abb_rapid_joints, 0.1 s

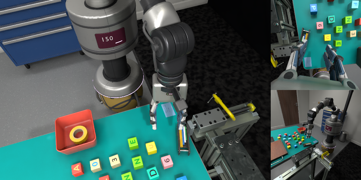R joints -8 60 57 -7 53 31, 705 73 867, 19 -7 -98, -32 -95 1, 63. Torso joints 6. Camera 976 -59 1405, -61 11 -79, 28 96 -8
MoveAbsJ [-8.3,60.2,56.6,-7.0,53.4,30.5], vmax, fine, tool0;
g_MoveTo 62.6;
Set_torso [5.7];

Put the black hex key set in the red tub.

MoveAbsJ [-12.0,64.2,50.1,-8.8,54.9,37.3], vmax, fine, tool0;
